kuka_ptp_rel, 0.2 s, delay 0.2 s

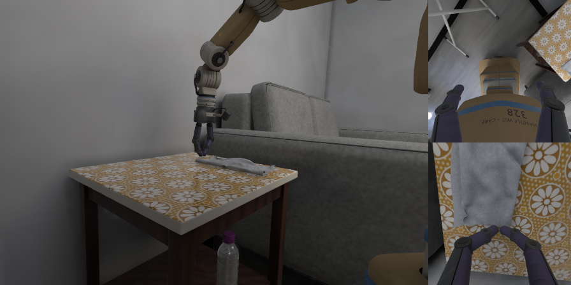R joints -48 120 -1 74 -27 27 58, 354 -643 534, 5 -2 -100, 61 79 1, 1, tips 0 -10 146, 0 8 146. L joints 170 -11 -104 83 -66 70 -79, 284 -10 919, 0 0 -100, 0 -100 0, 126, tips 0 75 146, 0 -74 147. Torso joints 209. Camera 386 98 650, -9 -99 -11, -100 9 3

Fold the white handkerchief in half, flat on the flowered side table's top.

R: PTP_REL {A1 0.22, A2 0.16, A3 0.07, A4 0.36, A5 -0.20, A6 -0.18, A7 0.21}
R: GRIP(3.6)
